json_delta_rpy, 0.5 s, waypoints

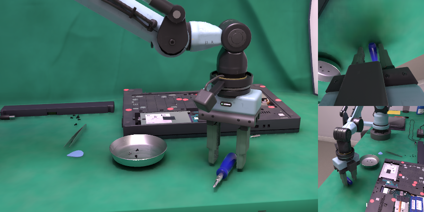R 514 -16 17, 0 0 -100, 87 -49 0, 39. Camera 350 -612 337, 7 94 -34, 100 -8 -2

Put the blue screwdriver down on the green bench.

{"arm": {"position": {"x": 0.1, "y": 0.0, "z": 35.6}, "rotation": {"roll": 0.1, "pitch": 0.1, "yaw": 0.1}, "grip": 0.55}}
